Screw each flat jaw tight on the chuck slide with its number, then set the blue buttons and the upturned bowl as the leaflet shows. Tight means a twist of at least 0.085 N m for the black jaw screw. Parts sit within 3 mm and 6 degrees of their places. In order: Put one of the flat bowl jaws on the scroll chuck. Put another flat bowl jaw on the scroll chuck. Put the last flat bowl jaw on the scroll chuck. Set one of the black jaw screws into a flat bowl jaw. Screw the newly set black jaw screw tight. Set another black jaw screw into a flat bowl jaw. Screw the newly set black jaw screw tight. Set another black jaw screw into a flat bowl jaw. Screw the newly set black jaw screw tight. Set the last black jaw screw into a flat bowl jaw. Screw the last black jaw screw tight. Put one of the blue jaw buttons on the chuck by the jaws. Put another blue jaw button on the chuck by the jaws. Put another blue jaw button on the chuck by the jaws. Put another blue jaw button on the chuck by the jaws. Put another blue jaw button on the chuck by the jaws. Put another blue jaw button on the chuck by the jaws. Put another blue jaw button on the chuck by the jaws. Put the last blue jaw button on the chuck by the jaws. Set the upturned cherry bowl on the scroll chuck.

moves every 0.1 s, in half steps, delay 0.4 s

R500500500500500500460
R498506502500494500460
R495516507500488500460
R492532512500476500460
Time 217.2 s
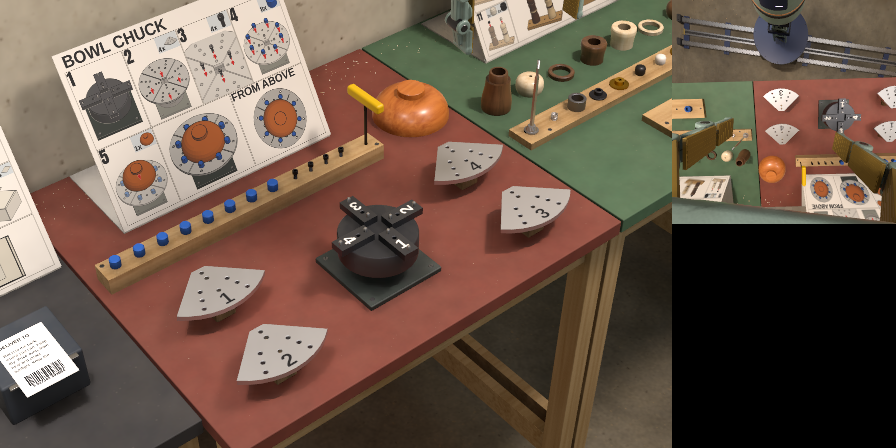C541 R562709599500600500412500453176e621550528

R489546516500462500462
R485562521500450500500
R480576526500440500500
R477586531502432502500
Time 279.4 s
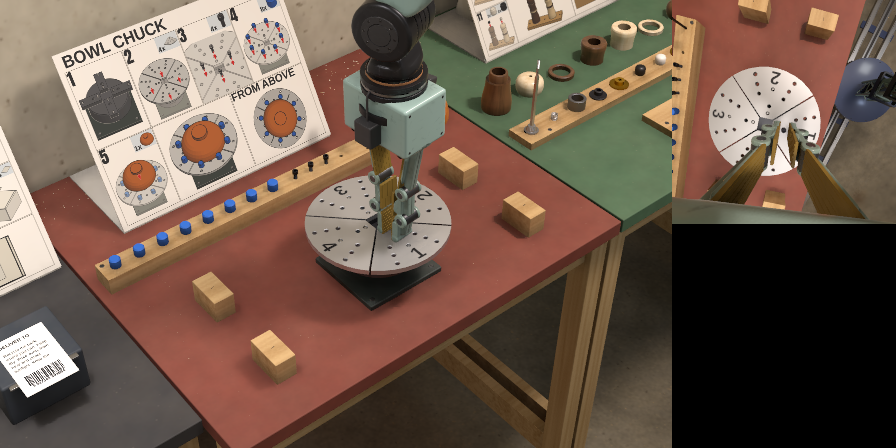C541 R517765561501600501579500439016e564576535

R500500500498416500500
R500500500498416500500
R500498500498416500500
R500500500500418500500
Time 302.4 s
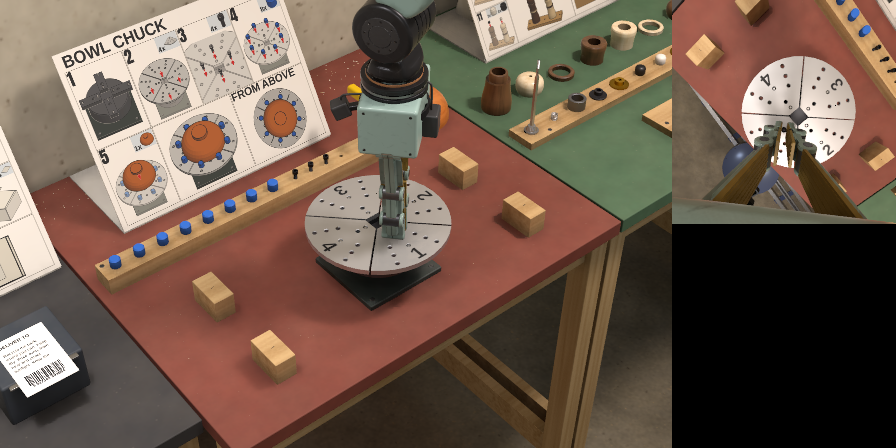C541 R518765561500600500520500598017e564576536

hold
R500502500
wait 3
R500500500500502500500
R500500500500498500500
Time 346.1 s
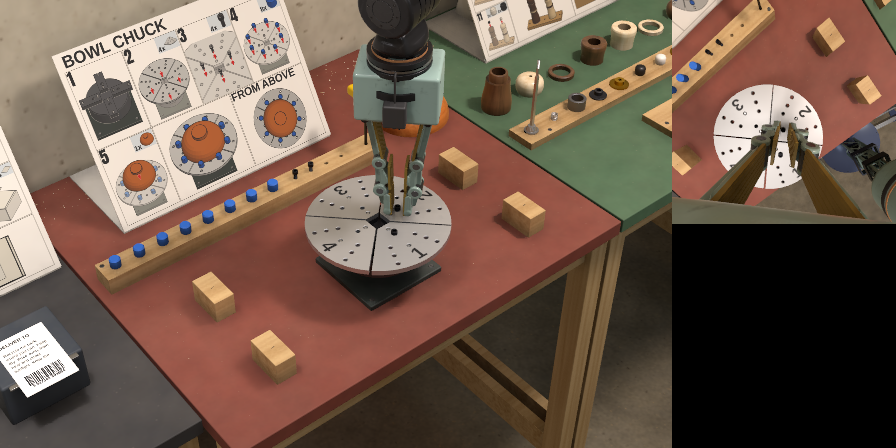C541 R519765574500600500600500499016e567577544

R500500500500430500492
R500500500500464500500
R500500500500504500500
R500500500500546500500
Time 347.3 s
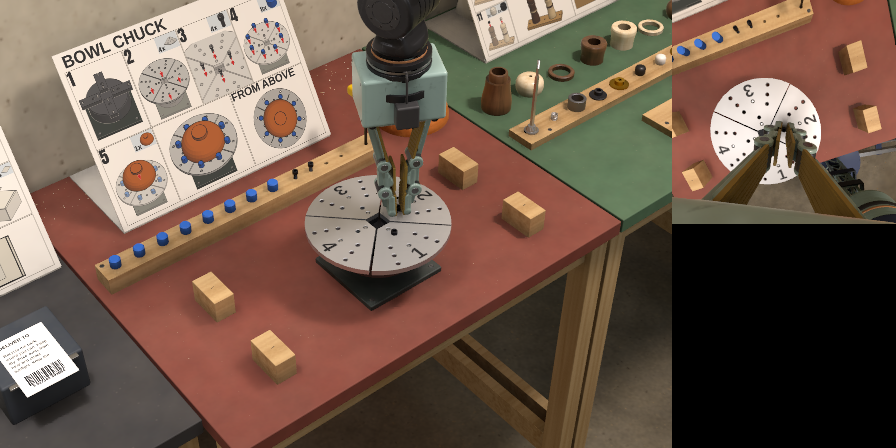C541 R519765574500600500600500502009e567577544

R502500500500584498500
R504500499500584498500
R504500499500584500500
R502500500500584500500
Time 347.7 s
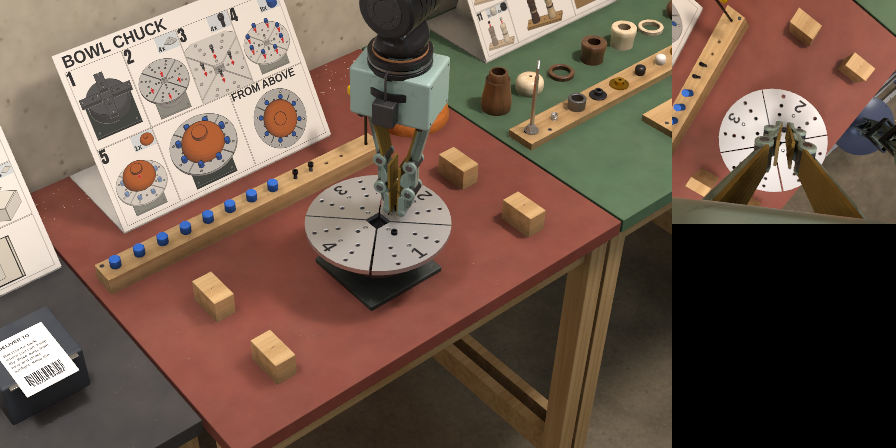C541 R519765574500600500583500444008e567577544

R502500500500584500500
R502500500500584498500
R502500500500584498500
R502502500500584498500
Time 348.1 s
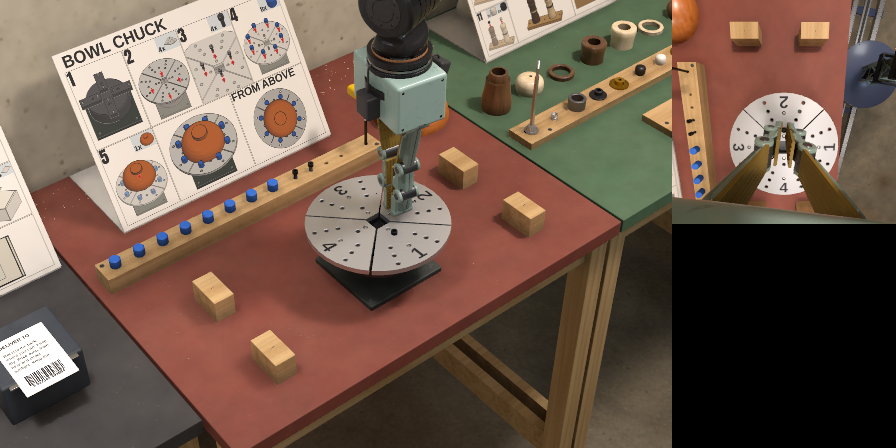C541 R519765574500600500536500407008e567577544

R502502500500584500500
R502502500500584500500
R502502500500584500500
R500502500500584498500
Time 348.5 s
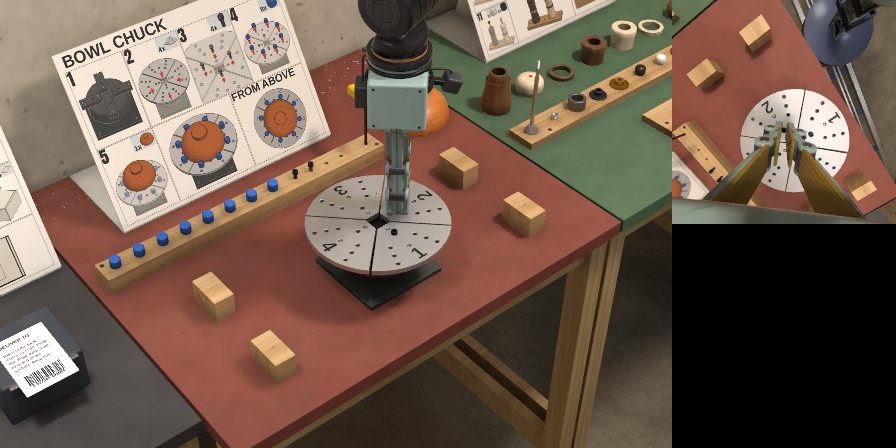C541 R519765574501600500475500403008e567577544

R500502500500584498500
R502502500500584500500
R502500500502584500500
R502500500500584500500
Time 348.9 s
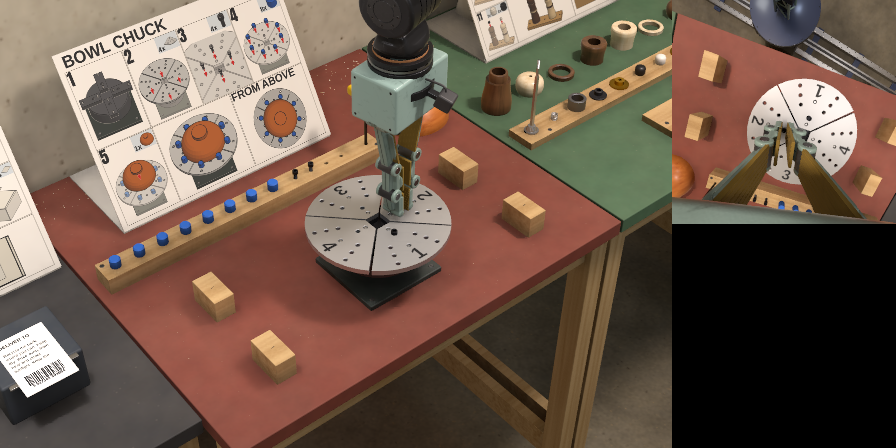C541 R519765575501600500424500435008e567577544

R502500500500582500500
R502500500500582500500
R502500500500584500500
R502500502500584500500
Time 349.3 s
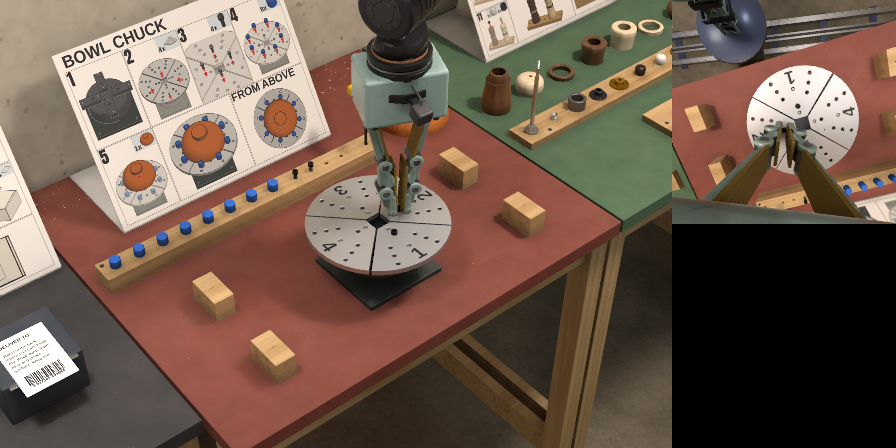C541 R519765575501600500400501491008e567577543

R502500500500584500500
R502500500500584498500
R502500500500584498500
R502500500500584500500
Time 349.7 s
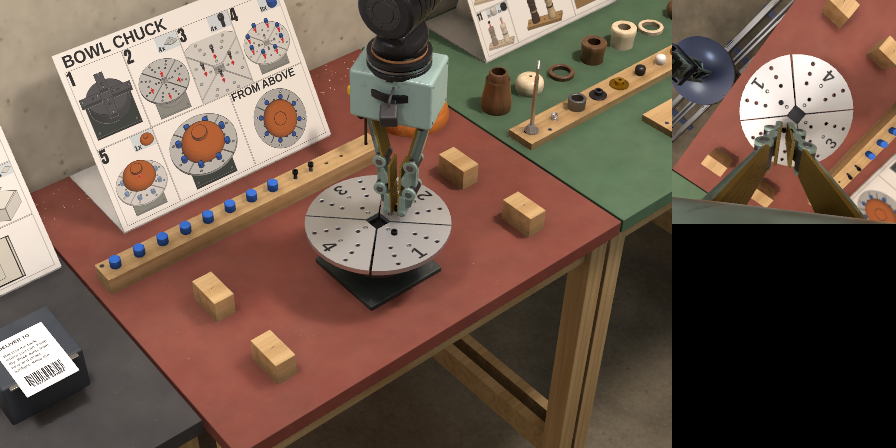C541 R519765574500600500413500550008e567577543

R502500500500582500500
R502500500500582500500
R502500500500582500500
R502500500500584500500
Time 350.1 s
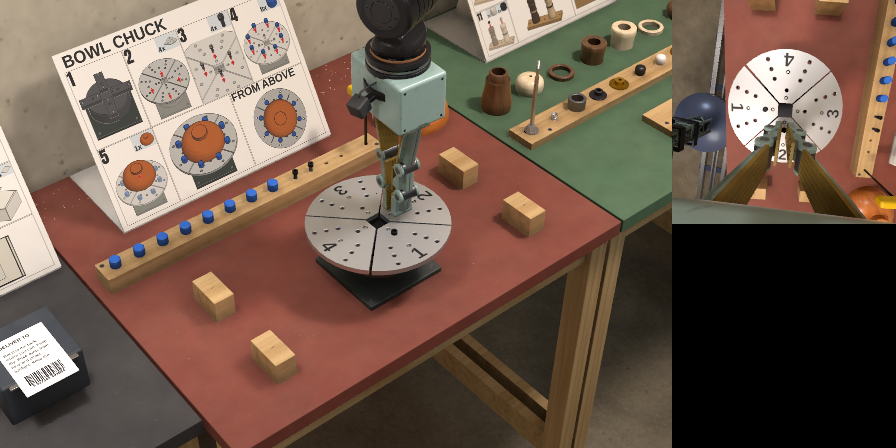C541 R519765574500600500458500591008e567577544

R502500498500566500500
R502500498500532500500
R502500498500508500500
hold
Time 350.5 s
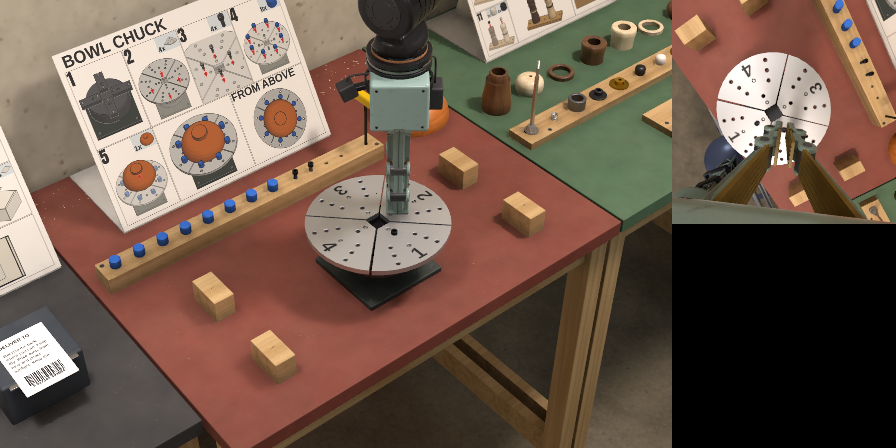C541 R519765574499600500517500598008e567577544

hold
R502500500500498498508
hold
hold
R502500500
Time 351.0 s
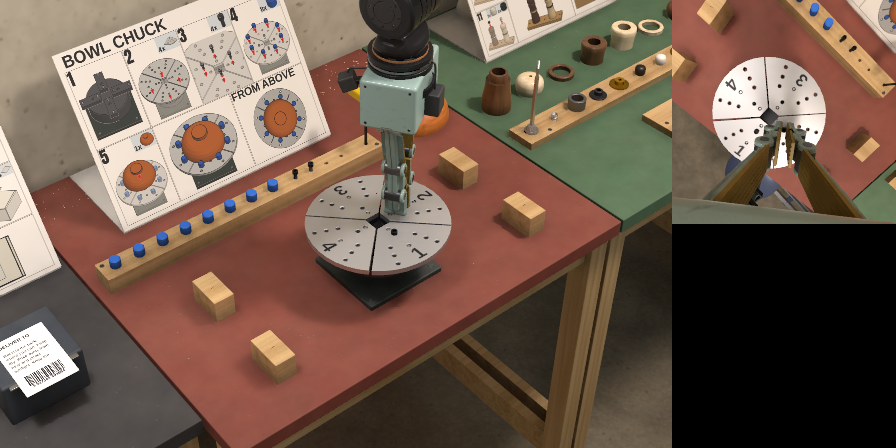C541 R519765574499600500532500595008e567577544

R500500500500482500500
R500500500500450500500
R500500500500424500500
R500502500498416500500
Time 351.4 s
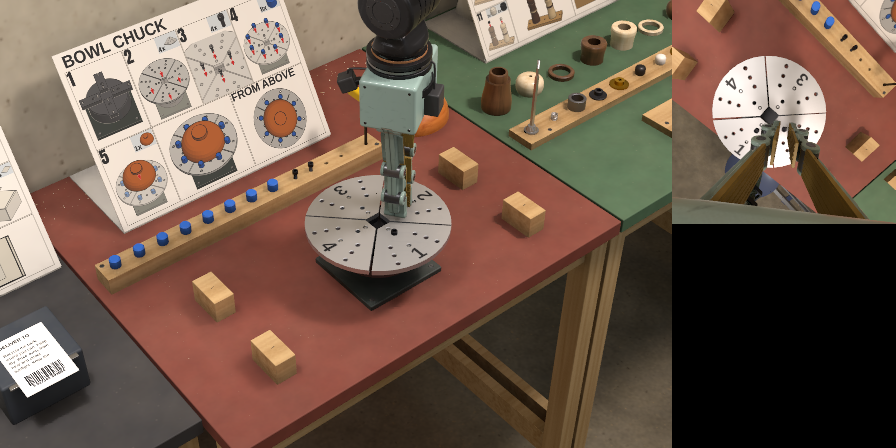C541 R520765574500600500531500595017e567577544

R500500500498416500500
R500500500500416500500
R500498500500416500500
R500500500500418500500
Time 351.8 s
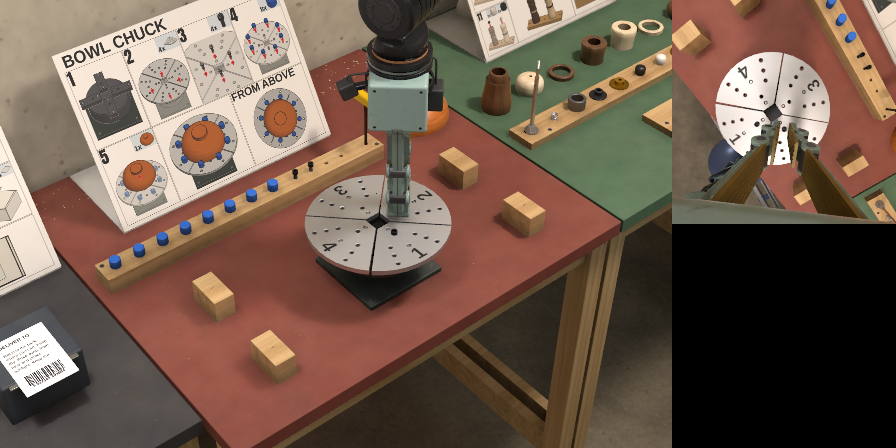C541 R520765574500600500492500600017e567577544

R500500502500418500500
R500500500500418500500
R500500500500416500500
R500500500500416500500
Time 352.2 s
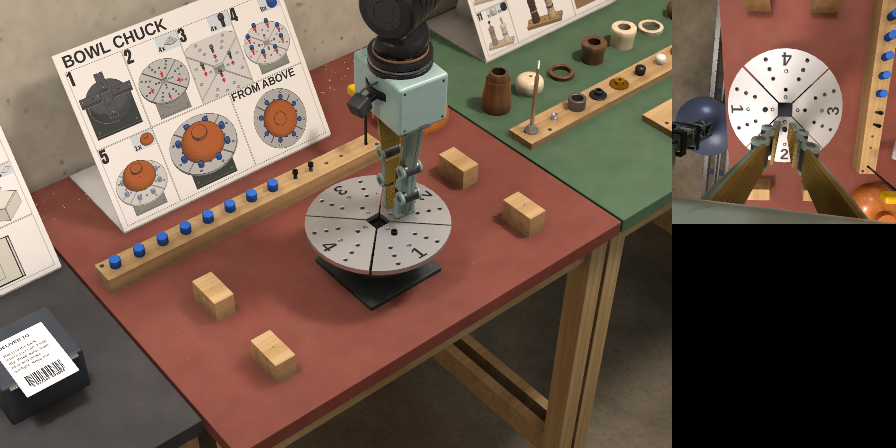C541 R520765574500600499436501577017e567577544

R500500500500418500500
R500500500500418500500
R500500498500418500500
R500500498500416500500
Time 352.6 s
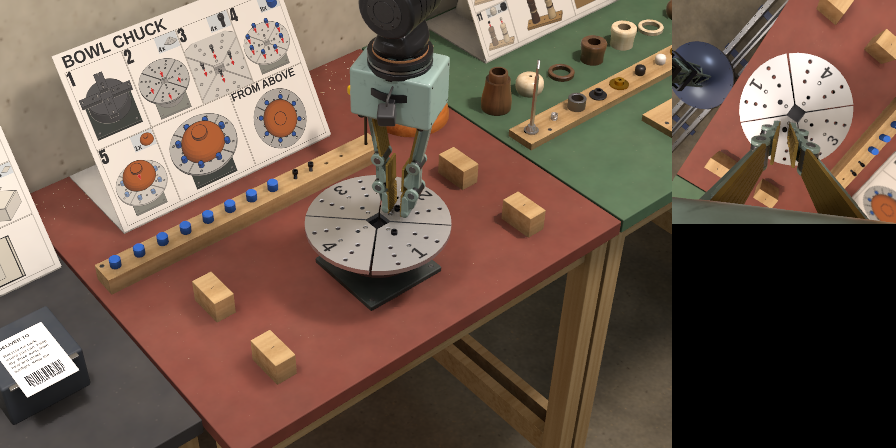C541 R519765575500600500403500526017e567577544

R500500500500416498500
R500500500500416498500
R500500500500416500500
R500500500500418500500
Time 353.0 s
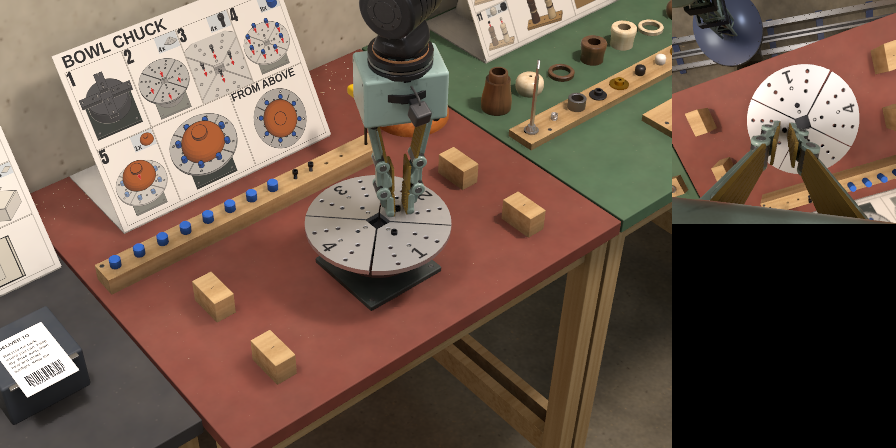C541 R519765575500600500406500466016e567577543

R500500500500418500500
R500500500498416500500
R500500500498416500500
R500500502500418500500
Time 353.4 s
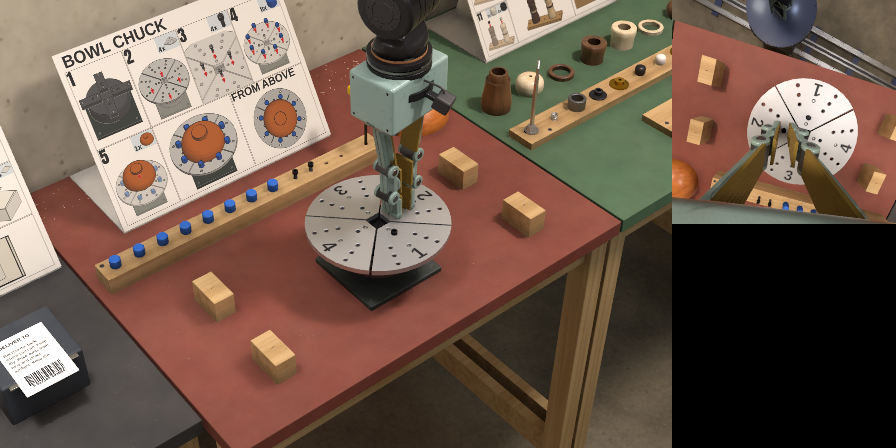C541 R519765574501600500443501418017e567577543

R500500500500418500500
R500498500500416500500
R498500500500416500500
R500500500500418500500
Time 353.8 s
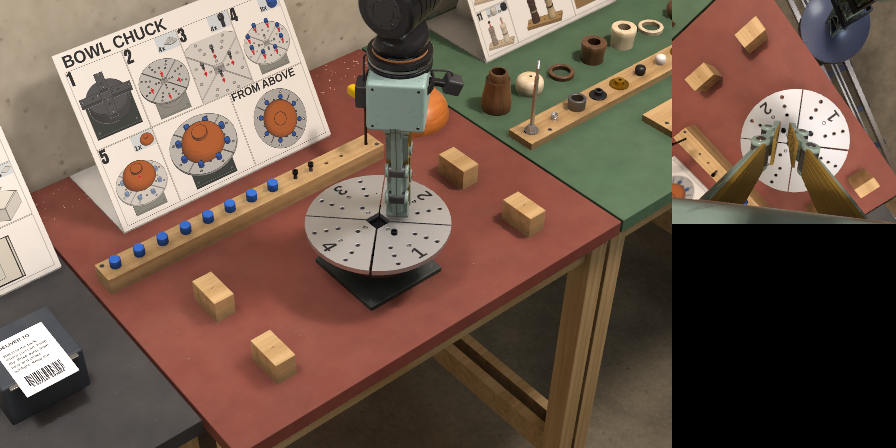C541 R519765574501600500501500400017e567577544

R500500500500418500500
R500500500500418500500
R500500500500416500500
R500500502500416500500
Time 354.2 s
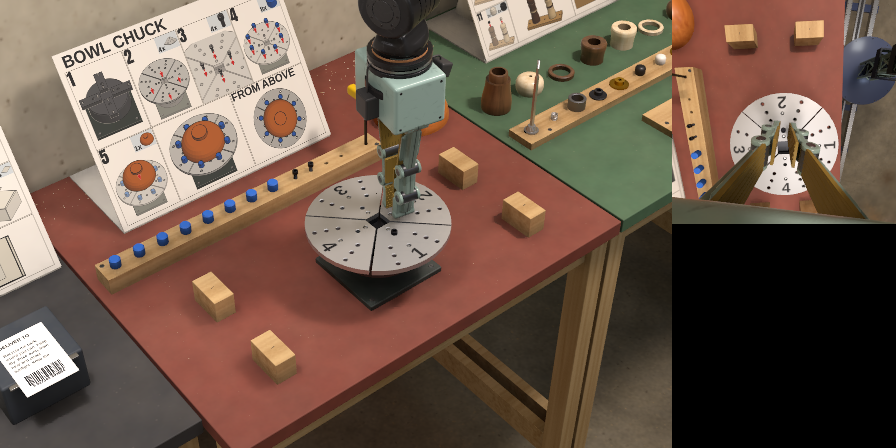C541 R519765574501600500559500419017e567577544

R500500502500418500500
R500500500500418500500
R500500500500416500500
R500500500500416500500
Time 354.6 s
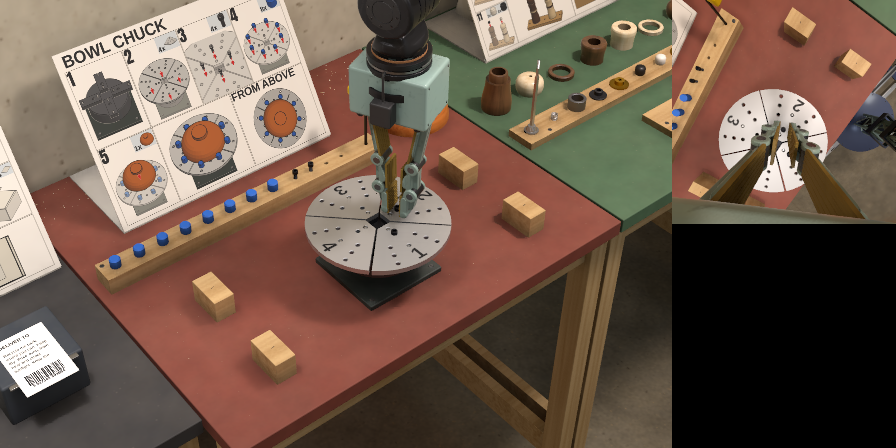C541 R519765574500600501595500468016e567577544

R500500500498416500500
R500500500498418500492
R500500500500444500500
hold
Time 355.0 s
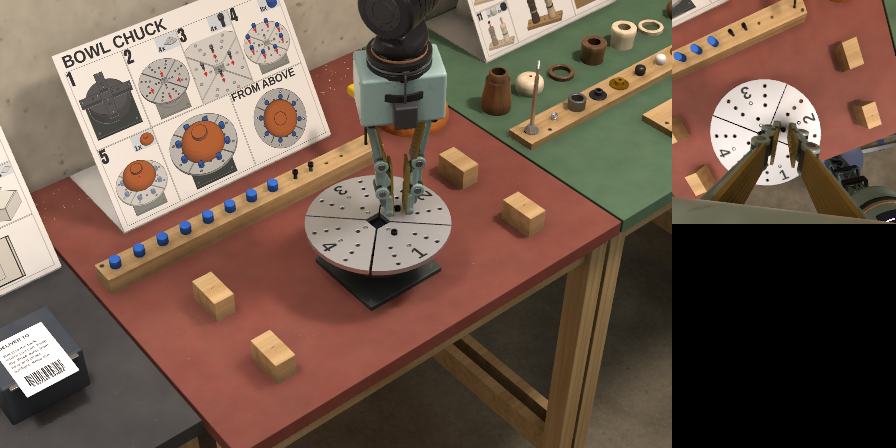C541 R519765574500600501596500528016e567577543

R500500500500522500500
R500500502500560500500
R500500500500580500500
R500500500500584500497
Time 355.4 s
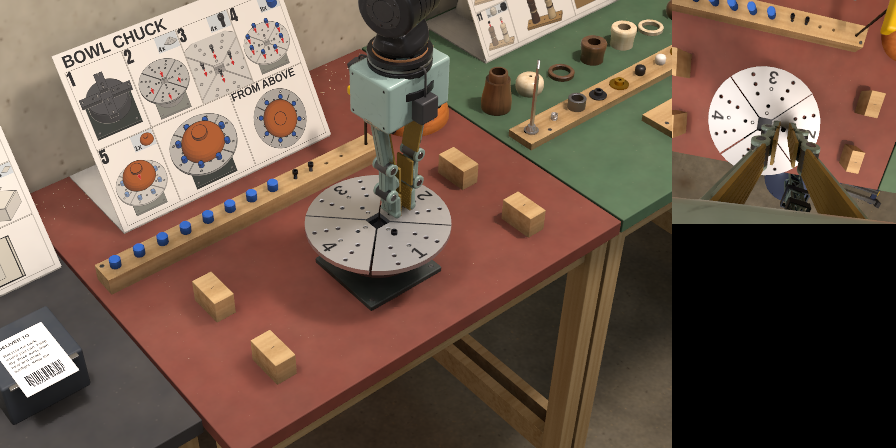C541 R519765574500600500572500569010e567577544

R500500500500584500500
R500500502500584500500
R502500500502584500500
R502500500502584500500
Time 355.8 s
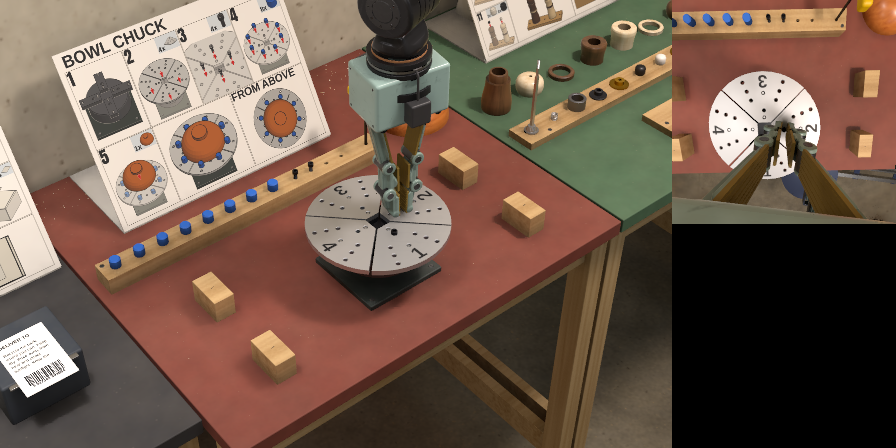C541 R519765574500600500594500534009e567577544

R502500500500584500500
R502500500498582500500
R502500500500582500500
R502500500500582498500
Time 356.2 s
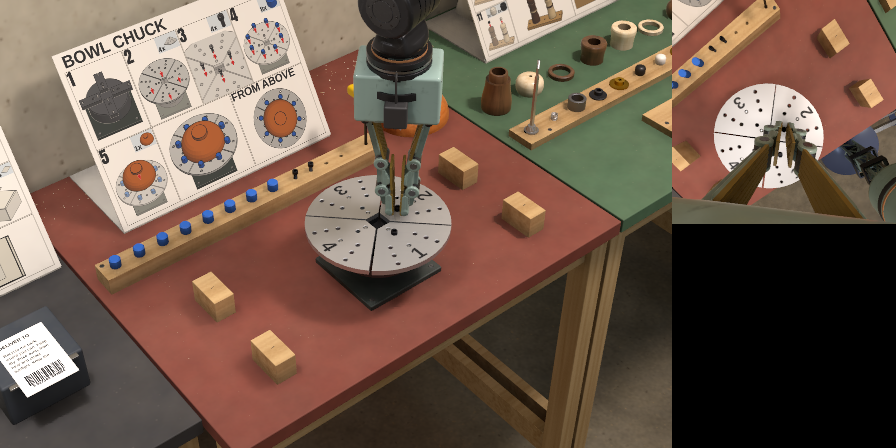C541 R519765574500600501596500473009e567577543

R502500500500582498500
R504500499500582500500
R504500499500582500500
R502500500500582500500
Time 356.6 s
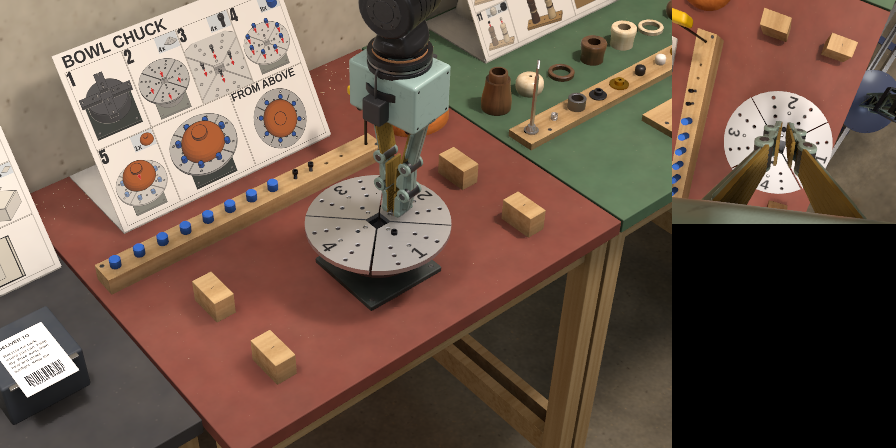C541 R518765574500600501563501422009e567577544

R502500500500584498500
R502500500500584498500
R502500500500582500500
R504500499500582500500
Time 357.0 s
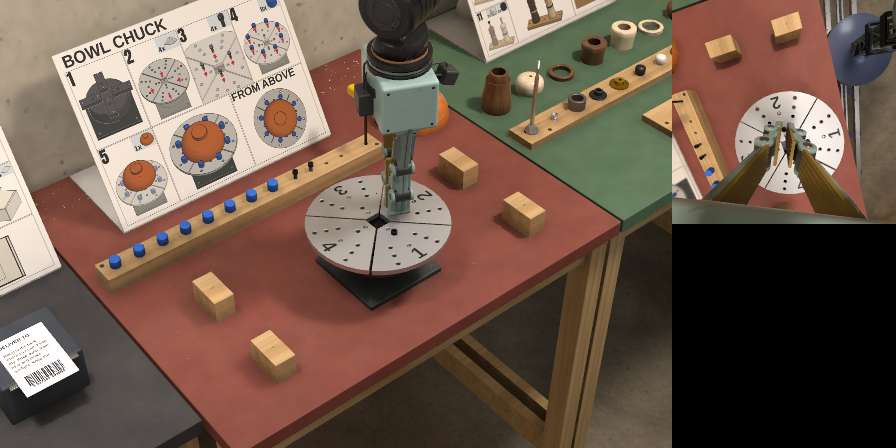C541 R518765574500600501508501400009e567577544

R504500499500582500500
R502500500498582500500
R502500500500582500500
R502500500500582498500
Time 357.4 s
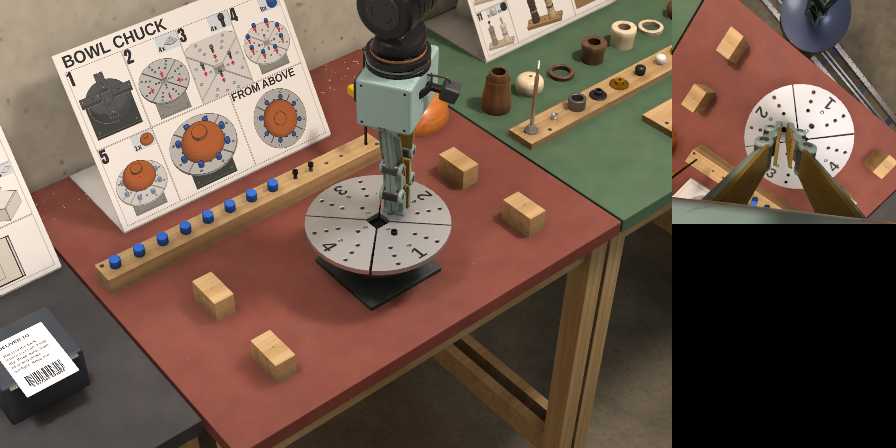C541 R518765575501600501449501414009e567577543

R502500500500582498500
R502500500500584500500
R504500499500584500500
R504500499500582500500
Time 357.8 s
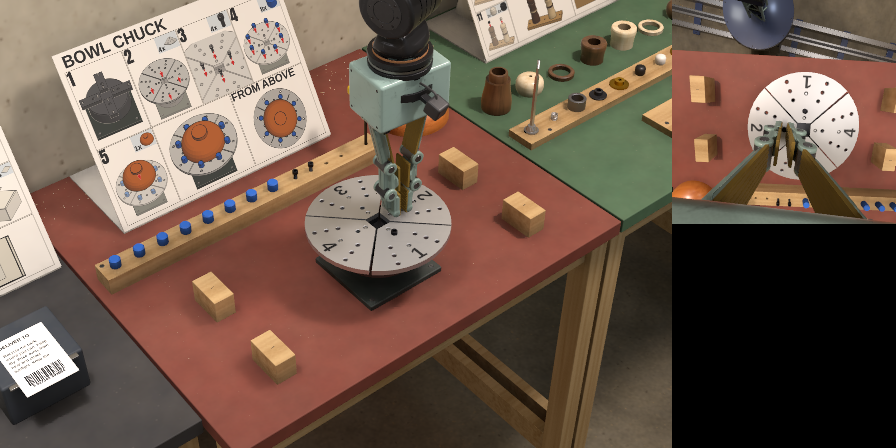C541 R519765575500600500409500459009e567577544

R502500500500582500500
R502500500500582500500
R502500500500582500500
R502500500500582500500
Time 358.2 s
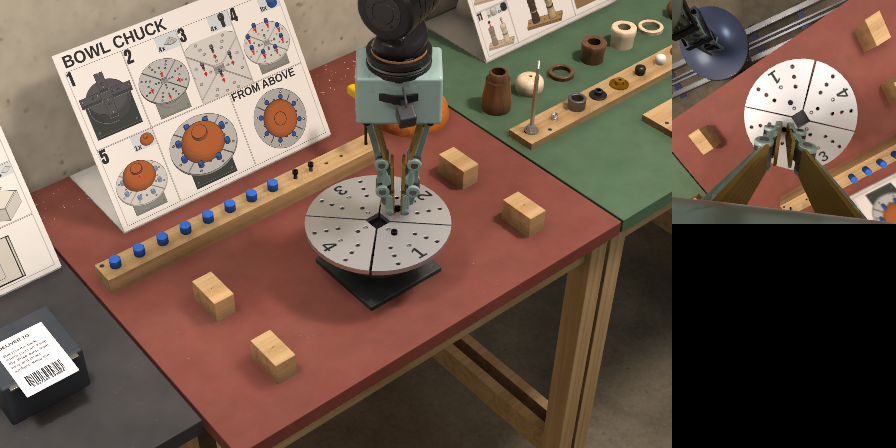C541 R519765575501600500402501519009e567577544

R502500500500582500500
R502500500500584500500
R502500500500584500500
R502500500500582500500
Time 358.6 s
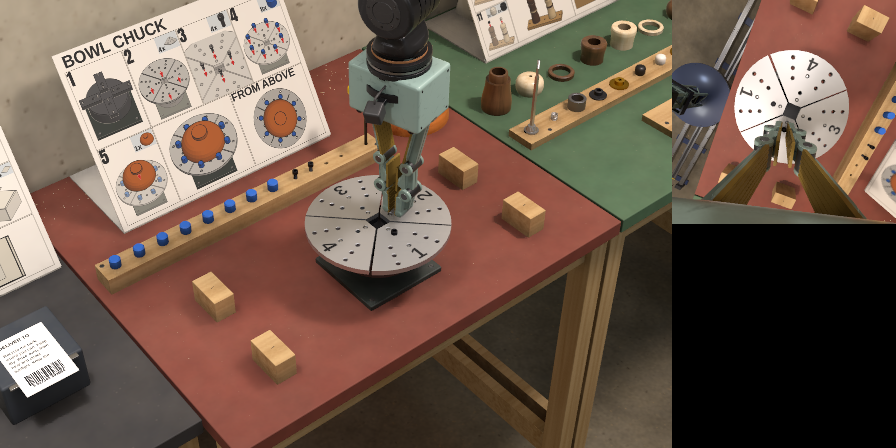C541 R519765575500600500430500572009e567577544

R502500500500582500500
R502500500500578500500
R502500500500552500500
R500500500500520500507
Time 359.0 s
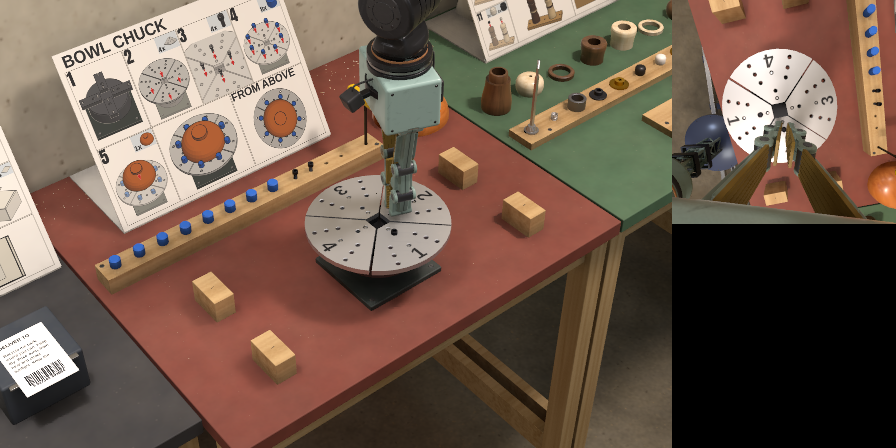C541 R520765574500600500485500599009e567577544

hold
hold
R502500500500500500500
hold
